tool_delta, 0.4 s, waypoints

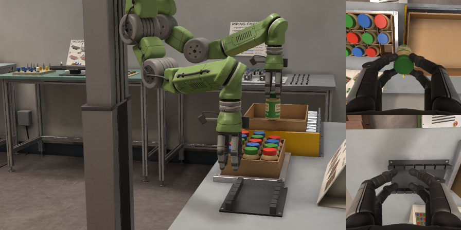R 154 412 1434, 0 100 -1, 26 1 97, 24, tips 19 -20 146, 18 20 146, -18 20 146, -18 -20 147. L 373 300 1975, 0 100 1, 27 -1 96, 22, tips 20 19 146, 18 -19 146, -18 -18 146, -18 19 146. Base. Camera 474, 0 19 98, 100 1 0

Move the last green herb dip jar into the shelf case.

R500500499499500501501t500500500i500500500m500500500r500500499 L484426539501499500485t498476489i500535482m500534482r500467483 B500500500
